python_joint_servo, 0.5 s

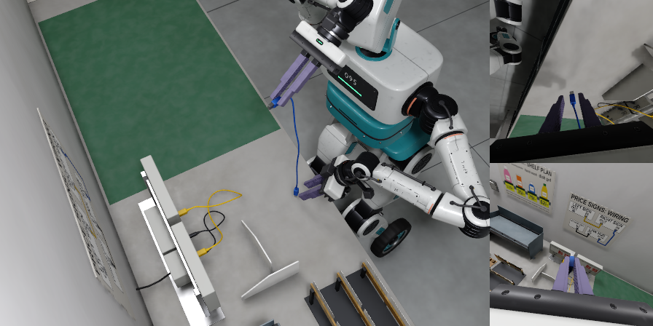R joints 151 -7 -87 56 -86 96 53, 468 77 569, 82 0 -58, 10 -98 15, 12. L joints 86 64 -89 138 73 -55 16, 397 102 89, 35 -49 -80, 87 49 8, 36. Torso joints 306. Base. Camera 933 684 1522, -27 -46 -85, -79 60 -8
right.servo_j([2.641, -0.130, -1.514, 0.976, -1.502, 1.670, 0.929])
right.gripper.move(0.012)
left.servo_j([1.499, 1.119, -1.554, 2.404, 1.272, -0.955, 0.282])
left.gripper.move(0.036)
torso.move(0.306)
base.move(0.000, 0.000, 0.000)

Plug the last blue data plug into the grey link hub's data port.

right.servo_j([2.641, -0.129, -1.513, 0.978, -1.502, 1.669, 0.930])
right.gripper.move(0.000)
left.servo_j([1.494, 1.100, -1.557, 2.409, 1.237, -0.970, 0.323])
